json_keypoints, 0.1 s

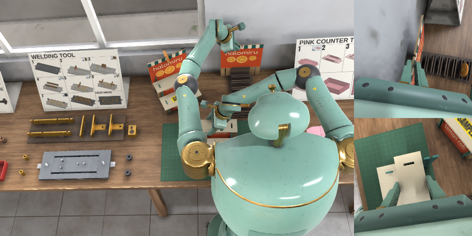R 358 199 109, 5 42 -91, 100 -2 5, 62. L 698 63 221, 26 -46 -85, -96 0 -29, 9. Base. Camera -429 197 1507, 51 9 -86, 1 -100 -10
{"right": {"points": [351.5, 148.6, 217.6, 316.7, 199.7, 106.9, 398.6, 198.1, 110.8]}, "left": {"points": [666.5, 118.5, 323.1, 683.8, 63.4, 216.9, 711.8, 63.4, 225.5]}, "base": [0.0, 0.0, 0.000]}

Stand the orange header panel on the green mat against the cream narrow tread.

{"right": {"points": [352.8, 148.0, 216.1, 322.9, 199.0, 105.7, 394.8, 197.6, 109.0]}, "left": {"points": [666.4, 118.4, 322.4, 689.7, 63.2, 218.0, 708.7, 63.2, 224.1]}, "base": [0.0, -0.1, 0.000]}
